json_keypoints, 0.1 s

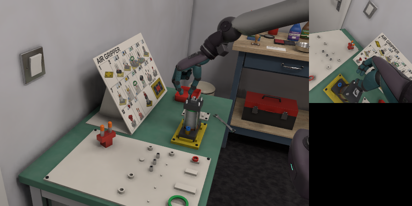R 519 -3 184, -1 1 -100, 97 26 -1, 14, tips 15 32 124, 24 62 125, 6 61 125, -10 40 66, -22 39 59. Base. Camera 344 881 588, 27 -85 -46, -94 -33 6
{"arm": {"points": [519.8, -4.1, 304.5, 502.0, -7.8, 184.6, 535.0, 0.9, 184.3], "thumb": [15.0, 32.1, 124.4], "index": [23.8, 61.5, 125.4], "middle": [6.3, 61.0, 125.5], "ring": [-9.8, 40.1, 65.8], "little": [-21.6, 39.3, 59.4]}, "base": [0.0, 0.0, 0.000]}

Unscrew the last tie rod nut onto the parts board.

{"arm": {"points": [517.8, -19.2, 304.9, 500.1, -17.3, 185.1, 534.0, -21.1, 184.8], "thumb": [15.0, 31.9, 124.4], "index": [23.9, 61.7, 125.4], "middle": [6.3, 60.9, 125.1], "ring": [-9.8, 40.1, 66.3], "little": [-21.3, 39.5, 59.1]}, "base": [0.0, -0.1, 0.000]}
